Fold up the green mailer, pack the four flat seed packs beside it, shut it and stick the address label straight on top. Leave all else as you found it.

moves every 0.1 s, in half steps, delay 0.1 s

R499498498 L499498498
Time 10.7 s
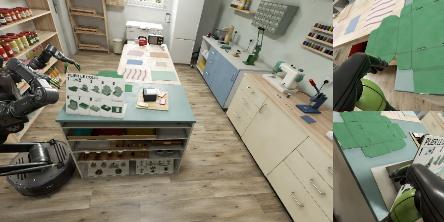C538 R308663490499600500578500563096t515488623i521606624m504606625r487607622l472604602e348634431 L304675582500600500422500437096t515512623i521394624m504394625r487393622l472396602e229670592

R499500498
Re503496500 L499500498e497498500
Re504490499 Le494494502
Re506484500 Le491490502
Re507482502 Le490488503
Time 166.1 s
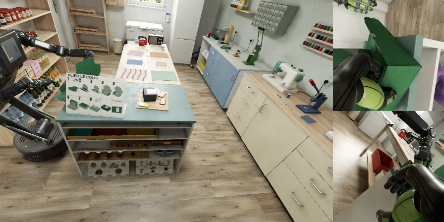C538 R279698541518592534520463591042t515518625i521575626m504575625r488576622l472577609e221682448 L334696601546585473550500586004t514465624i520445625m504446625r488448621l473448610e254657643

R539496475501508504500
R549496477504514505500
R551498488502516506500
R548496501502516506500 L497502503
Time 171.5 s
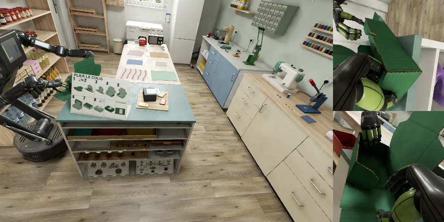C538 R304692529518591537569461561042t515518625i521575625m504575625r488576622l472578609e223686454 L333697601546585474550500587016t513474624i525443624m504444623r487444621l473442610e253658643

R525502449500508497500 L500500497508492509500t502527500i499471502m500468502r500470502l498468499
R537504450502510496500 L500504494509486513500t501529500i499465501m500465503r500468501l499473497
R543508455500510497500 L501506492510484515500i497476500m500476501r500478500l501483495
R547510460500510497500 L500506494510484515500m500485499r500484499l501490496
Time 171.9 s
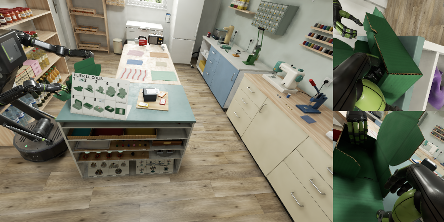C538 R312693518523590536572459556042t515518625i521575625m504575625r488576622l472578609e222684451 L334699601539591483542498591089t515507624i524401626m504405627r487406623l472405607e255656641

R545510475500508497500e516506513 L500504494510484515500l500493497
R534510497500506497500 L500506494510484515500i499499500
R524508516500504497500 L500506494508488512500
R519506528 L499504496506490508500
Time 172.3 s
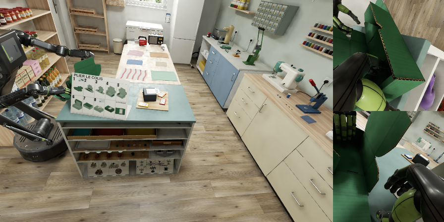C538 R320696516526590536574458552042t515518625i521575625m504575625r488576622l472578609e226685454 L334701600530595494532496595096t515509624i521398625m504398625r487398622l472399604e258654637

R511502525 L497500497504494505500
hold
hold
R497498500
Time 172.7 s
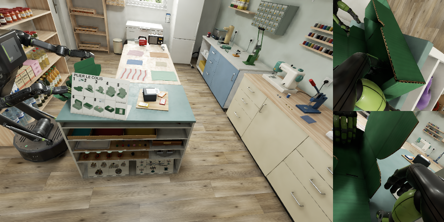C538 R322696519526590536574458552042t515518625i521575625m504575625r488576622l472578609e228687457 L334701599528596497529495595096t515509624i521398625m504398625r487398622l472399604e258654637

hold
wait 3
R501498507 L497500500
R500498513 L497504500
R500500516 L497506500
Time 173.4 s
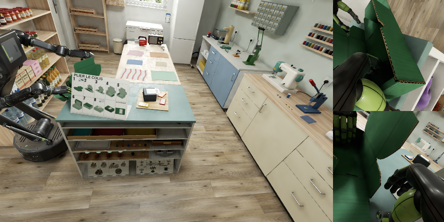C538 R322696520526590536574458552042t515518625i521575625m504575625r488576622l472578609e229687457 L334702599528596496529495595096t515509624i521398625m504398625r487398622l472399604e258654637

R501500517 L497504500
R502498514 L496506501
R500498513
R499500508 L498508501
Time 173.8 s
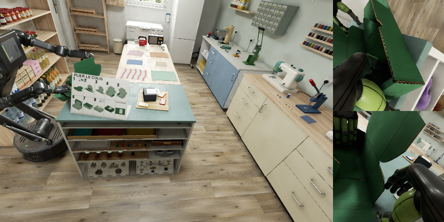C538 R323697523526590536574458552042t515518625i521575625m504575625r488576622l472578609e230688460 L334703599528596496529496595096t515509624i520398625m504398625r487398622l472399604e258655637

L498506501503500500500
R500498500 L497506500
hold
hold
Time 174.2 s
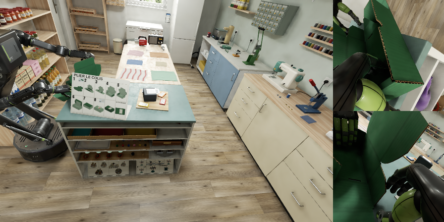C538 R323697524526590536574458552042t515518625i521575625m504575625r488576622l472578609e230688460 L334703599528596496529496595096t515509624i520398625m504398625r487398622l472399604e258654636

hold
L497508500i502500500
L500510500
R491498502499502498500
R484498506 L498512501
R475500511496502498500
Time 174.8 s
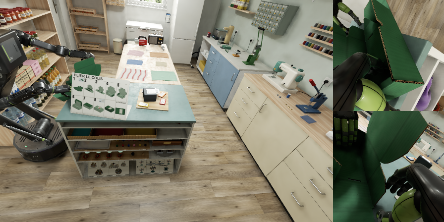C538 R322697524527590535574457552042t515518625i521575625m504575625r488576622l472578609e229689460 L334703599528596495530496595096t515509624i521398625m504398625r487398622l472399604e259654636

R468500514493502498500 Li502500499
R467500517492498497500 Li502500499
R470500520490494498500 Li502499499
R470498523487492498500 Li502498498
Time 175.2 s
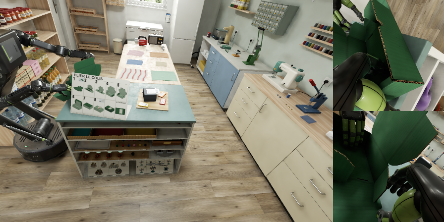C538 R316697527529591531573459554042t515518625i521576625m504575625r488576622l472578609e225690461 L334703599528596495530497595096t515509624i521398625m504398625r487398622l472399604e259654636

R472498526486492499500 Li502497498
R477498528484492500500i500499501 Li502496498
R482496531483490499500 Li502495497
R487496534480490498500 Li502494497
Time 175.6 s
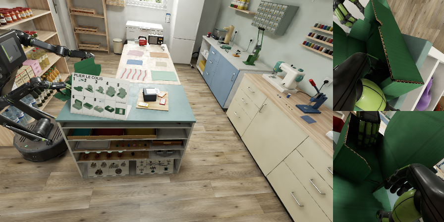C538 R310697532528593522570465562041t515518625i521575626m504575625r488576622l472578609e228690463 L334703599528596495530497595096t515509624i521398625m504398625r487398622l472399604e259654636

R493494535480492498500 Li502494497
R496496529484494500500 Li502493496
R497498524487494500500 Li503493496
R498498513i500501499 Li503493496
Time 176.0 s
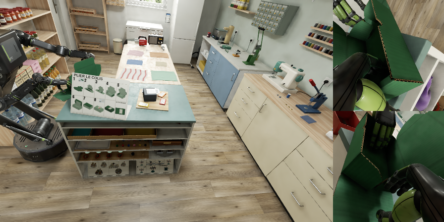C538 R309697539527596511566473570041t515518625i521574626m504575625r488576622l472578609e235691468 L334703600528596495529497596096t515509624i521396625m504398625r487398622l472399604e259654636

Rm500501500 Li503493496
Li503493496
Li503493496
R500498500 Li503493496
R501498507496500501500 Li503493496
